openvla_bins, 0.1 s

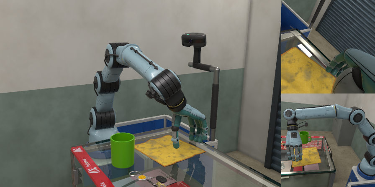R 160 169 1055, 1 97 25, 75 -18 64, 73, tips 18 11 148, 25 100 149, 5 102 149, -15 100 145, -33 101 130. Camera 1370, 0 -97 -25

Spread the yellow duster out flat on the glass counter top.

127 127 127 128 142 132 121 128 128 128 128 128 128 128 126 128 128 128 128 128 128 128
